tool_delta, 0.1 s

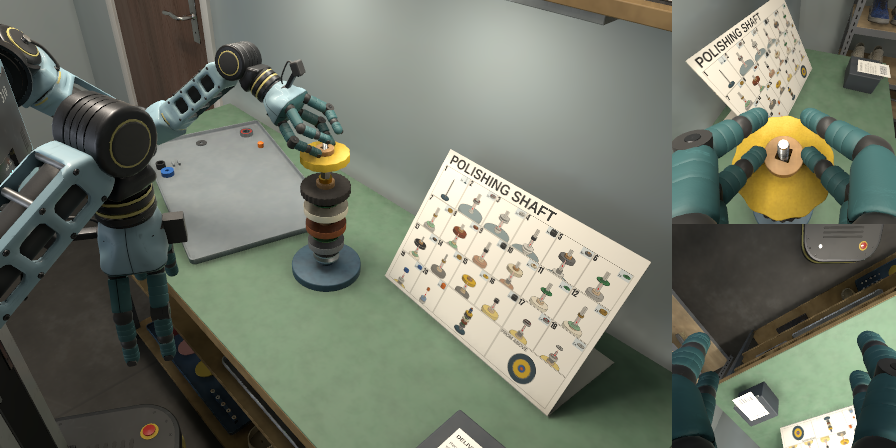R -208 459 451, 0 100 0, -20 0 98, 112, tips 19 -66 131, 19 66 131, -19 66 131, -19 -66 131. L -17 494 914, 74 50 -45, -52 0 -86, 24, tips 19 20 131, 19 -20 131, -19 -23 132, -19 23 132. Base. Camera 812, 0 60 80, 100 0 0

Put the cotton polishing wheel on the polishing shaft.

R500500500500500500500 L495500503500500500501t500500500i500499500m500532485r500469486 B500500500
